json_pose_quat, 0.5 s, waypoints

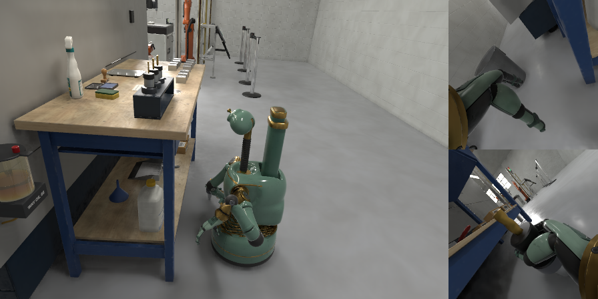R 255 -425 148, 97 -26 0, -26 -97 -1, 0, tips 13 31 101, 19 43 101, 5 41 102. L 225 409 429, 0 0 -100, -87 -50 0, 81, tips 13 10 103, 18 -89 104, 3 -89 105. Camera 232 1368 1334, -4 -90 -44, -100 1 8
{"right": {"position": [0.255, -0.425, 0.148], "rotation": [0.091, 0.702, -0.095, 0.700], "gripper": 0.000, "thumb": [0.013, 0.031, 0.101], "index": [0.019, 0.043, 0.101], "middle": [0.005, 0.041, 0.102]}, "left": {"position": [0.225, 0.409, 0.429], "rotation": [0.001, -0.866, 0.500, 0.000], "gripper": 0.081, "thumb": [0.013, 0.010, 0.103], "index": [0.018, -0.089, 0.104], "middle": [0.003, -0.089, 0.105]}}

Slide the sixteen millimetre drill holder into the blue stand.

{"right": {"position": [0.255, -0.423, 0.157], "rotation": [0.061, 0.720, -0.113, 0.682], "thumb": [0.020, 0.051, 0.092], "index": [0.017, 0.032, 0.096], "middle": [0.004, 0.038, 0.101]}, "left": {"position": [0.224, 0.410, 0.428], "rotation": [0.001, -0.863, 0.506, -0.001]}}
